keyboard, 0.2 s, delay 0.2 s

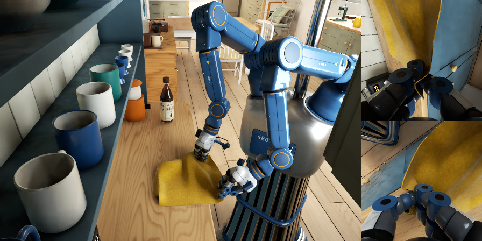R 85 651 814, -27 96 -8, -48 -20 -85, 0, tips 0 -18 113, 17 -3 113, -16 -2 114. L 152 655 631, -75 66 -5, 66 75 4, 0, tips 0 3 115, 22 -3 117, -19 -6 119. Camera 1588, 0 51 86, 100 -1 0

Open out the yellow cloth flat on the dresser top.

R> a20 r20 s2 i2 q5 j3 L> a27 r29 s1 j3
